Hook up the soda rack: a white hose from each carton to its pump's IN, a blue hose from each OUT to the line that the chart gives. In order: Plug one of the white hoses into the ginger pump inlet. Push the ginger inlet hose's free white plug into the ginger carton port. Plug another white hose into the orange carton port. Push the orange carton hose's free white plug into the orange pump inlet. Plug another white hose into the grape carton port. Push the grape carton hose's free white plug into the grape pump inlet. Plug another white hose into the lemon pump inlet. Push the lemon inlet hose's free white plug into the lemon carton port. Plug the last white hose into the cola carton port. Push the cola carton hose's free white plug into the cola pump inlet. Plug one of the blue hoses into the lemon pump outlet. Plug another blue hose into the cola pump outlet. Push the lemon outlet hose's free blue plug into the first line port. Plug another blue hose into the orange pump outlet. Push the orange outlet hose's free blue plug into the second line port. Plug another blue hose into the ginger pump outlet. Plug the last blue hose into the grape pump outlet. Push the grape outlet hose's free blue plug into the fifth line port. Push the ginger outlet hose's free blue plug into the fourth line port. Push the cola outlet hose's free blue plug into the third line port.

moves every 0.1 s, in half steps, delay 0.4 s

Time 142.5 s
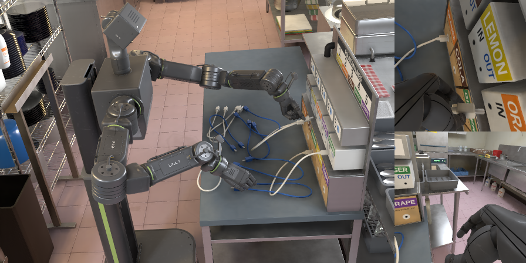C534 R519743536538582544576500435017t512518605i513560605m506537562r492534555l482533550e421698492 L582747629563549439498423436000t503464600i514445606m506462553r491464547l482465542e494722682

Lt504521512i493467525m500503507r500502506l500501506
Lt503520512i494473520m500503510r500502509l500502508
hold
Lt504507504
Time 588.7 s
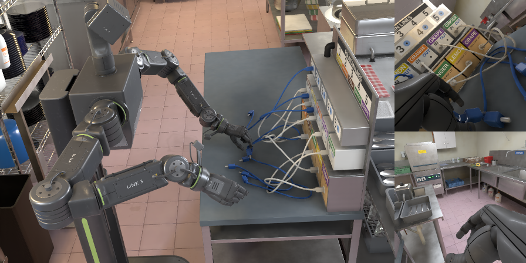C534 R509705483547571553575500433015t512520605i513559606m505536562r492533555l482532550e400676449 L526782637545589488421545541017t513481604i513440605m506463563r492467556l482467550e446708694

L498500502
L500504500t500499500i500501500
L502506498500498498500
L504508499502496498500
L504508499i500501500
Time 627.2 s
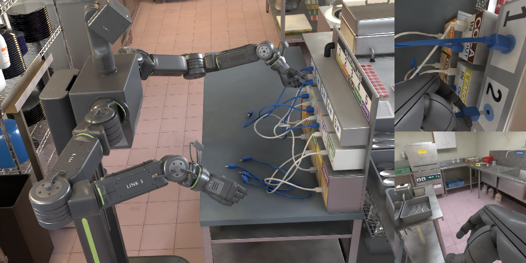C534 R509705483547571553575500433015t512520605i513559606m505536562r492533555l482532550e400676449 L586718649580512441499402479004t512473604i513450605m506462553r492465547l482465542e477703673

L504498501
L504498501
L504498501
L504498499
L504498499
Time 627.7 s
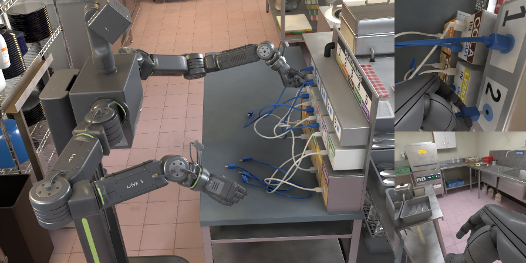C534 R509705483547571553575500433015t512520605i513559606m505536562r492533555l482532550e400676449 L587718649580512441499402479004t512473604i513450605m506462553r492465547l482465542e477703673

L504498501
L503496503
L503496503
L504496501
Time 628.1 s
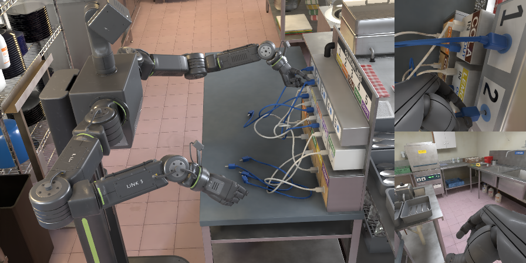C534 R509705483547571553575500433015t512520605i513559606m505536562r492533555l482532550e400676449 L588718649580512441499402479004t512473604i513450605m506462553r492465547l482465542e478703671

L504496501
L498498500
hold
hold
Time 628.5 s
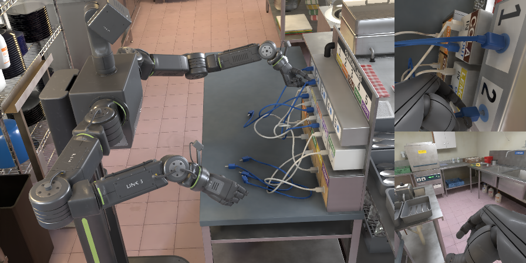C534 R509705483547571553575500433015t512520605i513559606m505536562r492533555l482532550e400676449 L589718649580512441499402479004t512473604i513450605m506462553r492465547l482465542e479702671

hold
hold
hold
hold
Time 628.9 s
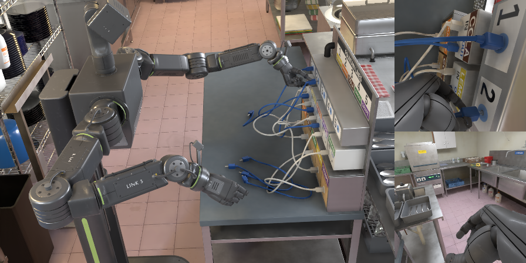C534 R509705483547571553575500433015t512520605i513559606m505536562r492533555l482532550e400676449 L589718649580512441499402479004t512473604i513450605m506462553r492465547l482465542e479702671

hold
L498498500
hold
L500498498
L500500498
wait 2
L504498499t505473488i505526487r500499499
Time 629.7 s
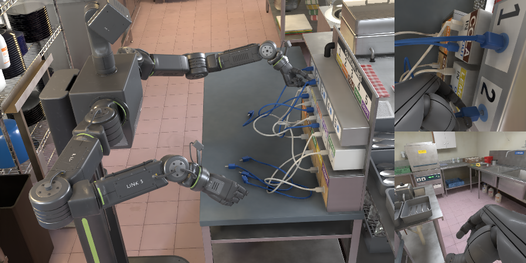C534 R509705483547571553575500433015t512520605i513559606m505536562r492533555l482532550e400676449 L589718649580512441499402479004t512473604i513450605m506462553r492465547l482465542e479702671

L506498499
L508496500
L511496498
hold
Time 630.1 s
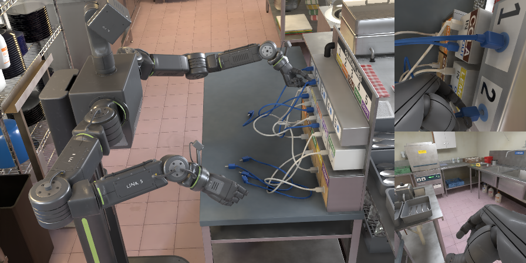C534 R509705483547571553575500433015t512520605i513559606m505536562r492533555l482532550e400676449 L589718649580512441499402479004t512473604i513450605m506462553r492465547l482465542e479702670

hold
hold
hold
L507498497
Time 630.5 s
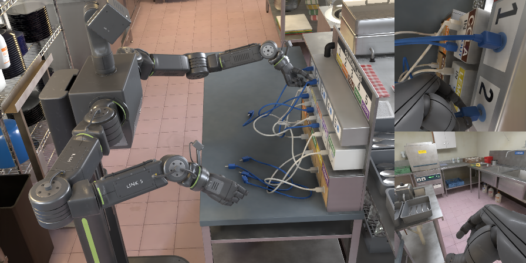C534 R509705483547571553575500433015t512520605i513559606m505536562r492533555l482532550e400676449 L590718649580512441499402479004t512473604i513449605m506462553r492464547l482465542e480701669

L509496496
L511496496
L513496497t507474488
hold
hold
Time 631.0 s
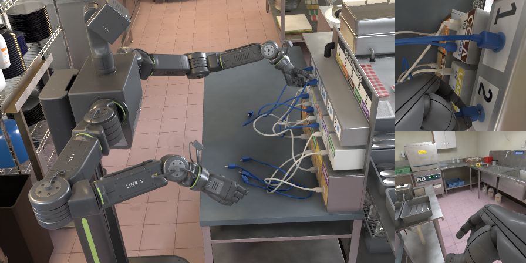C534 R509705483547571553575500433015t512520605i513559606m505536562r492533555l482532550e400676449 L590718649580512441499402479004t512473604i513449605m506462553r492464547l482465542e481701669

hold
hold
hold
hold
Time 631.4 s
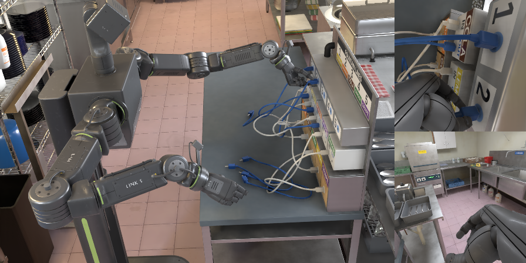C534 R509705483547571553575500433015t512520605i513559606m505536562r492533555l482532550e400676449 L591718649580512441499402479004t513472604i513449605m506462553r492464547l482465542e482700668

L500500498
L494502499
L492502500
L490502500
L490502500
Lt503473488
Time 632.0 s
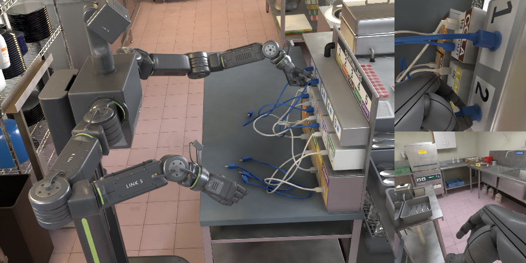C534 R509705483547571553575500433015t512520605i513559606m505536562r492533555l482532550e400676449 L591718649580512441499402479004t513472604i513449605m506462553r492464547l482465542e482700668

hold
hold
L492498500t501479492i503520491
Lt501493498i501507498
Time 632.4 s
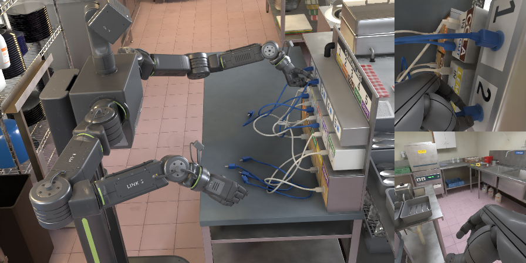C534 R510705483547571553575500433015t512520605i513559606m505536562r492533555l482532550e400676449 L591718649580512441499402479004t515473604i514450605m506462553r492464547l482465542e481701669

Lt500501500i500499500
L489498504t500501500i500499500
L477496511t500501500i500499500
L463494519t500502500i500498500
L442492522504504499500t500505500i500495500m500500501r500501501l500501501
L426492519509508496500t498504500i499495500m500501505l501502502
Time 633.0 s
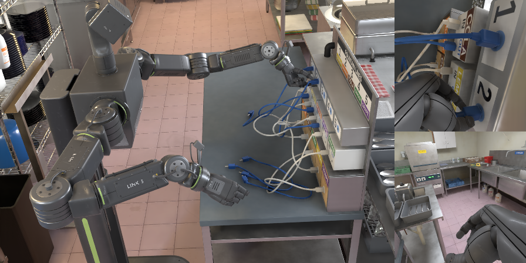C534 R510705483547571553575500433015t512520605i513559606m505536562r492533555l482532550e400676449 L590718649580512441499402479007t515475604i514449605m506462553r492464547l482465542e480702669

L420492517518512494500m500500505r500501504l500501504
L421490513523516491500m500500505r500501503l500501503
L428490511529520490500m500500505r500501506l500501505
L434488510533524489500m500501503r500501504
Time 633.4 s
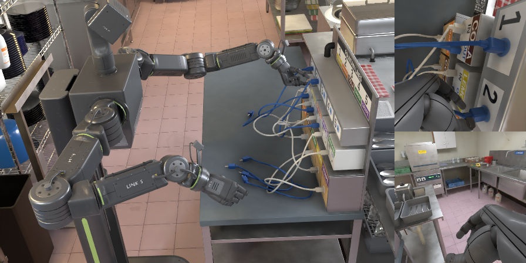C534 R509705483547571553575500433015t512520605i513559606m505536562r492533555l482532550e400676449 L586718651580512441499402478011t515477604i514446605m506462553r492464547l482465542e476703674

L439488509536524487500m500501502r500500504
L440488511536526487500t499500500l500500501e451478545
L440490511536524487500
L441490509536524487500i500499500
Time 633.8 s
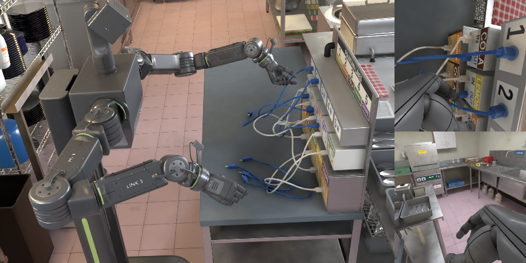C534 R509705483547571553575500434015t512520605i513559606m505536562r492533555l482532550e400676449 L574716653577516438493406468015t513480604i513442605m506463560r492466551l482467547e466705683

L441488509536524487500
L442488512536524487500
L440488511534524487500
L438490513534524487500
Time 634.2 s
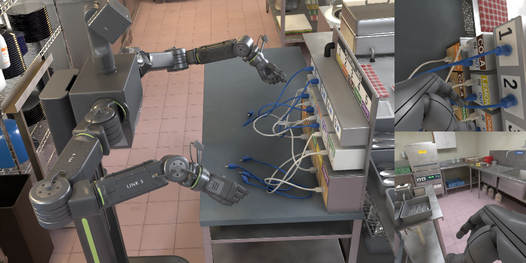C534 R509705483547571553575500434015t512520605i513559606m505536562r492533555l482532550e400676449 L563715655569525432480416450014t513480604i513442605m506464562r492466555l482467549e456701692

L438492513536524487500
L438492513536524487500
L440492513536524487500m499500501
L440494513536524487500
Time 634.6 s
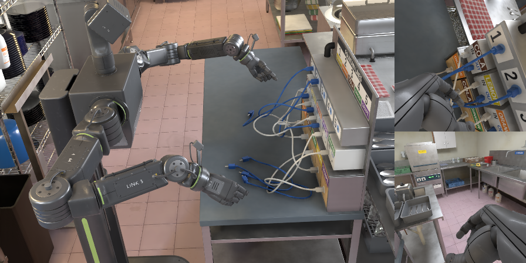C534 R509705483547571553575500434015t512520605i513559606m505536562r492533555l482532550e400676449 L555714656563533429469427439015t513480604i513441605m506464562r492466555l482467550e450698697

L440496511536524487500
L439498509536524487500
L439498509536524487500
L439498509536524487500
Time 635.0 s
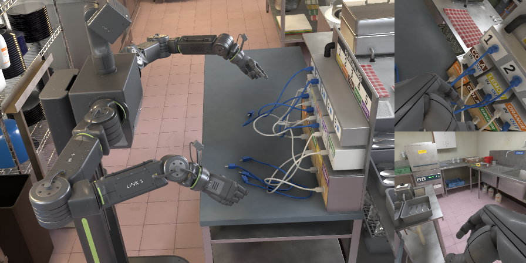C534 R509705483547571553575500434015t512520605i513559606m505536562r492533555l482532550e400676449 L545713659557542429456443431015t513480604i513441605m505464562r492466555l482467550e440690702

L438496511536524487500
L439496509534524487500
L438496511536524487500
L437496509533524489500
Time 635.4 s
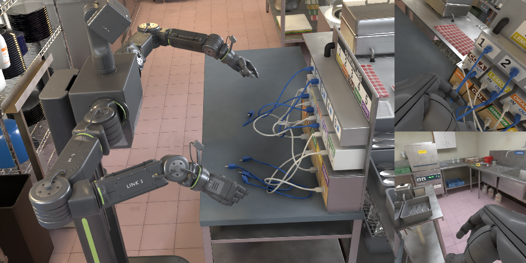C534 R509705483547571553575500434015t512520605i513559606m505536562r492533555l482532550e400676449 L536713661551552432443461428015t513480604i513441605m505464563r492466555l482467550e431678706

L441496509533522489500
L444498510529520490500
L455496509522516493500
L466496507517512496500
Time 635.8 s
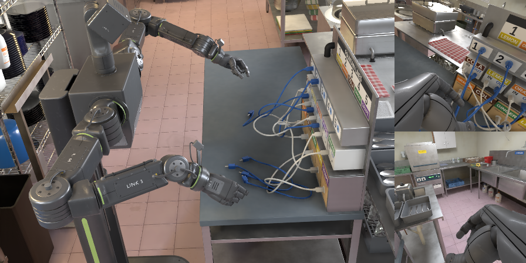C534 R509705483547571553575500433015t512520605i513559606m505536562r492533555l482532550e400676449 L526713662547561437432479430015t513480604i513441605m505464563r492466555l482467550e424664706

L479498504511508496500
hold
hold
hold
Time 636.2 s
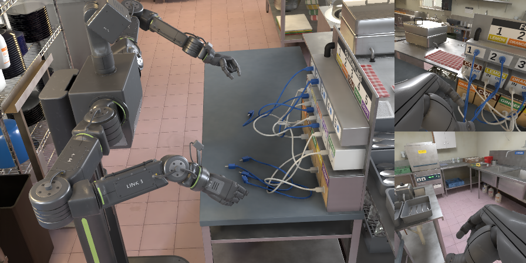C534 R509705483547571553575500434015t512520605i513559606m505536562r492533555l482532550e400676449 L518713664544569442424495436015t513480604i513441605m505464563r492466555l482467550e417655704

hold
E498500
E482501
E456502
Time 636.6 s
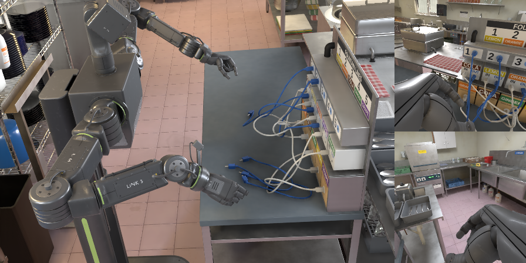C534 R509705483547571553575500433015t512520605i513559606m505536562r492533555l482532550e400676449 L515713665543571444421499438015t513480604i513441605m505464563r492466555l482467550e415653703

E433504
E428504
E446503
hold
hold
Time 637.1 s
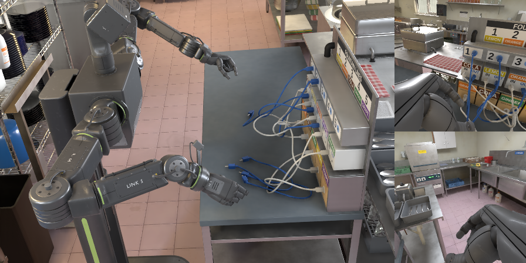C534 R509705483547571553575500433015t512520605i513559606m505536562r492533555l482532550e400676449 L515713665543571444421499438015t513480604i513441605m505464563r492466555l482467550e415653703

hold
hold
hold
hold
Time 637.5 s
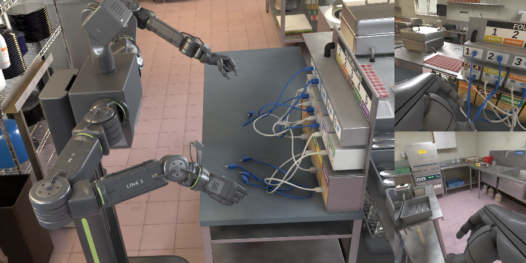C534 R509705483547571553575500433015t512520605i513559606m505536562r492533555l482532550e400676449 L515713665543571444421499438015t513480604i513441605m505464563r492466555l482467550e415653703

hold
B500505500
B500514500
B500527500
B501538501
B501548501
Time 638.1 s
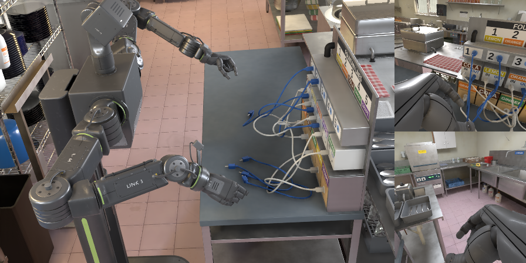C534 R509705483547571553575500433015t512520605i513559606m505536562r492533555l482532550e400676449 L515713665543571444421499438015t513480604i513441605m505464563r492466555l482467550e415653703

B501555501
B500560500
B501562501
B501562501
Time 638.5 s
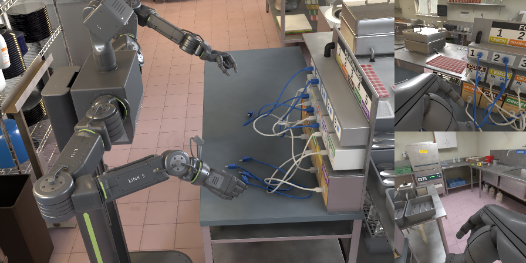C534 R510706492547570553575500434015t512520605i513559606m505536562r492533555l482532550e401676459 L515712674543571445422500438015t513480604i513441605m505464563r492466555l482467550e415653713

B501560501
B500555500
B500547500
B500537501
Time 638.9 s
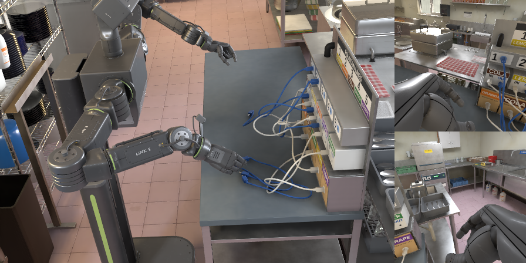C534 R511705518547571553575500434015t512520605i513559606m505536562r492533555l482532550e402676484 L516713700543571444422499438015t513480604i513441605m505464563r492466555l482467550e416653738

B501525501
B501513500
hold
hold
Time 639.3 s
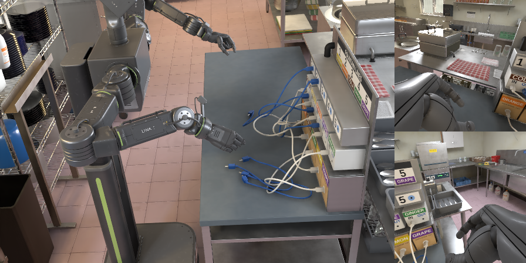C534 R512705543547571553575500434015t512520605i513559606m505536562r492533555l482532550e403676507 L517713724543571444422499438015t513480604i513441605m505464563r492466555l482467550e417653761

hold
hold
L497500506
hold
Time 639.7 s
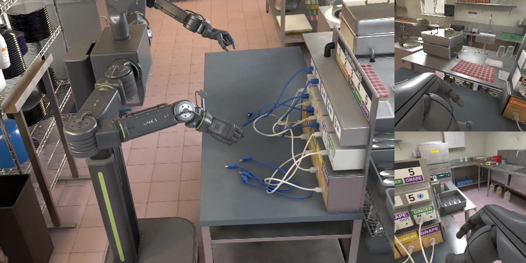C534 R513705549547571553575500434015t512520605i513559606m505536562r492533555l482532550e404676514 L518713731544571444422499438015t513480604i513441605m505464563r492466555l482467550e417653768

hold
hold
R498502500
R503512508500494500500
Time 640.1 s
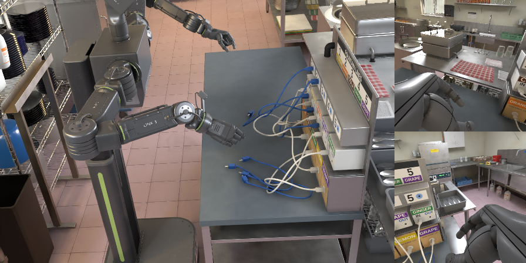C534 R513705549547571553575500434015t512520605i513559606m505536562r492533555l482532550e404676514 L517713730544571445422499438015t513480604i513441605m505464563r492466555l482467550e417653768

R508528519502486500500
R513548531502476500500
R516566539504468500500
R519576542504462500500
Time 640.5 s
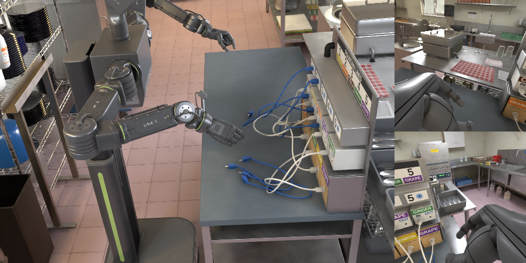C534 R513705549547571553575500434015t512520605i513559606m505536562r492533555l482532550e404676514 L517713730544571445422499438015t513480604i513441605m505464563r492466555l482467550e417653768

R521580544504460498500
R523582548504460498500
R525584550504460498500
R526582552504460500500
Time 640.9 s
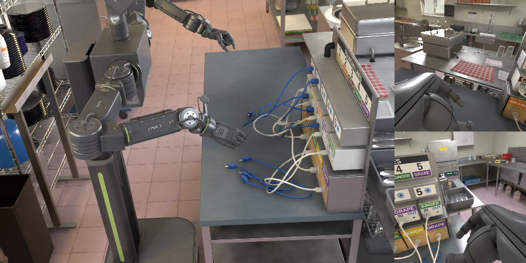C534 R515712553541570558582501442015t512520605i513559606m505536562r492533555l482532550e408676513 L517713730544571445422499438015t513480604i513441605m505464563r492466555l482467550e417653768

R527580549502460500500
R527578547502460500500
R529580543502460498500
R527580545504460498500
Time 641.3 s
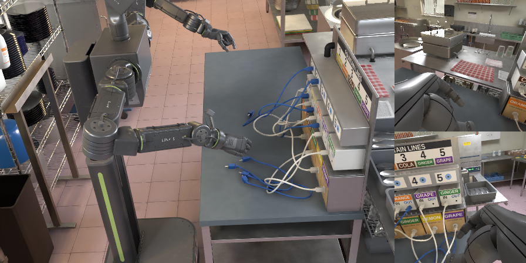C534 R518725561527568568593501462015t512520605i513559606m505536562r492533555l482532550e418676512 L517713730544571445422499438015t513480604i513441605m505464563r492466555l482467550e417653768

R525582546504460498500
R521584548504462496500
R517588548504464496500
R511596545504466498500e551594541
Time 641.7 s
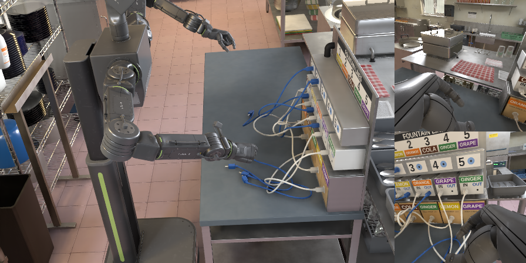C534 R523740570508567573599502487015t512520605i513559606m505536562r492533555l482532550e435681514 L517713730544571445422499438015t513480604i513441605m505464563r492466555l482467550e417653768

R507602544504468498500
R500610540504470498500e532612557
R494614537502472498500
R491612533502476500500
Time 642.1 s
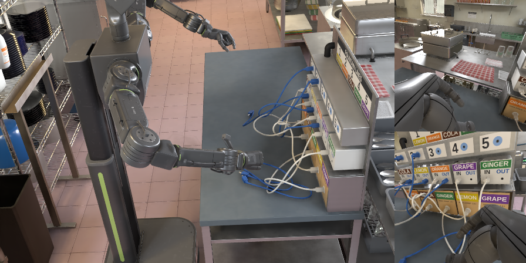C534 R526752576495566575600501506015t512520605i513559606m505536562r492533555l482532550e443690518 L517713730544571445422499438015t513480604i513441605m505464563r492466555l482467550e417653768

R491600527502480500500
R492580521500484500500e520566556
R492560515500488500500
R493536509
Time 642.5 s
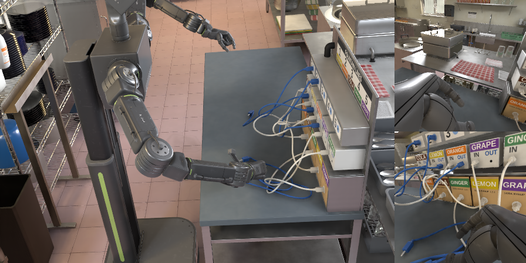C534 R526768583482564574597500523015t512520605i513559606m505536562r492533555l482532550e449706526 L517713730544571445422499438015t513480604i513441605m505464563r492466555l482467550e417653768

R494518505
hold
hold
hold
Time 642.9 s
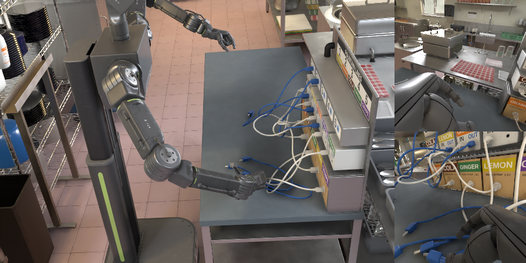C534 R525783587475563573594500533015t512520605i513559606m505536562r492533555l482532550e453718535 L517713730544571445422499438015t513480604i513441605m505464563r492466555l482467550e417653768

R496500504
R495502513498502500500
R490504521498504502500
R487506530498504502500
R485508530498506502500
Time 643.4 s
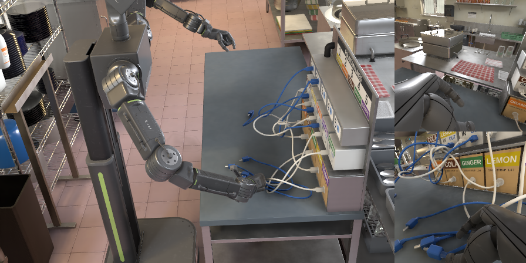C534 R525785587474564572594500534015t512520605i513559606m505536562r492533555l482532550e453719537 L517713730544571444422499438015t513480604i513441605m505464563r492466555l482467550e417653768

R487512530
R487516528500504502500
R488520523500504502500
R490522521
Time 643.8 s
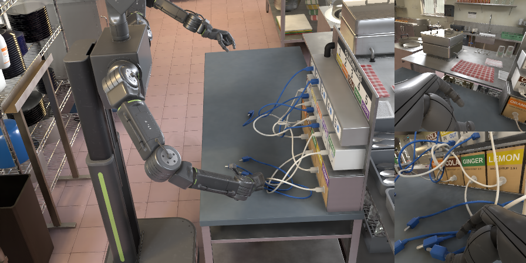C534 R524786590474564572594501533015t512520605i513559606m505536562r492533555l482532550e452720536 L517713730544571444422499438015t513480604i513441605m505464563r492466555l482467550e417653768

R492522517
R493518513
R493514507
hold
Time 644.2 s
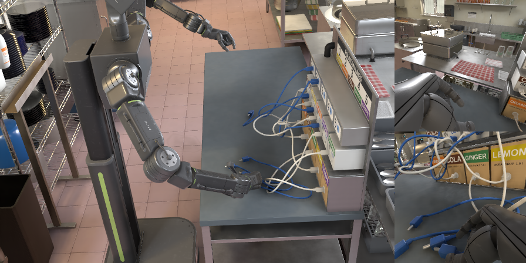C534 R522788594475564573595502531015t512520605i513559606m505536562r492533555l482532550e452721537 L517713730544571444422499438015t513480604i513441605m505464563r492466555l482467550e417653768

R496504502
hold
hold
R498500500
